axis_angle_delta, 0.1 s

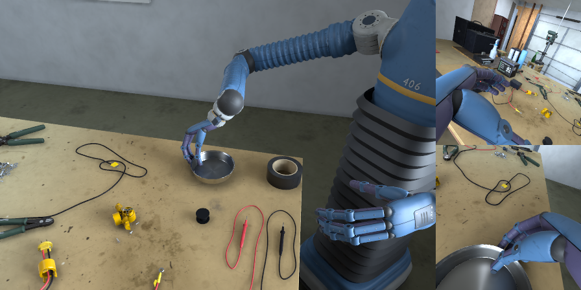R 764 -287 33, 32 31 -89, 57 -82 -9, 20, tips 15 24 144, 23 59 142, 6 59 142, -10 60 137. L 729 242 294, 27 -87 -40, -96 -25 -12, 116, tips 15 27 139, 23 -111 142, 6 -111 142, -11 -111 137. Camera 1155 482 749, -42 -68 -60, -85 53 0

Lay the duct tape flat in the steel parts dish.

right position: 0.0 0.0 1.8; gripper: 3.2; thumb: 0.0 -0.7 0.0; index: 0.0 0.7 0.0; middle: 0.0 0.7 0.0; ring: 0.0 0.7 0.0
left position: 0.0 0.0 0.0; rotation: 0.08 -0.99 0.10 0.1
